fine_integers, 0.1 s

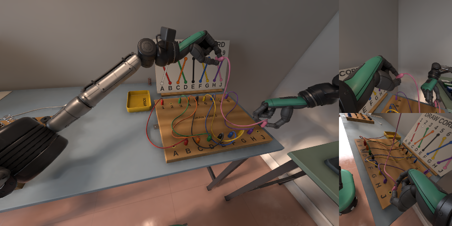R 421 -437 854, -22 25 -94, 76 65 -1, 2, tips 18 33 107, 20 56 109, 7 45 63, -10 43 56, -21 42 51. L 561 -248 1052, -23 -86 -46, -55 50 -66, 1, tips 16 -35 124, 16 -57 125, 7 -45 63, -10 -43 56, -22 -42 51. Base. Camera 214 -18 1165, 71 -18 -69, -19 -98 6
42092,-43713,85399,-11797,-25667,-1903,242,1799,3305,10679,1966,5574,10888,659,4520,6287,-982,4326,5607,-2149,4209,5127,56111,-24784,105198,5409,-22714,12459,124,1587,-3454,12414,1595,-5676,12529,683,-4482,6273,-1013,-4325,5554,-2196,-4162,5087,0,0,0

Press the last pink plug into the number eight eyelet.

42092,-43713,85397,-11796,-25667,-1902,0,1798,3705,10479,2046,4781,10458,660,4523,6281,-1000,4252,5567,-2107,4206,5156,56112,-24781,105199,5410,-22713,12459,0,1795,-4645,12023,1787,-4671,12169,679,-4485,6268,-1026,-4354,5532,-2125,-4080,5152,-1,-2,1
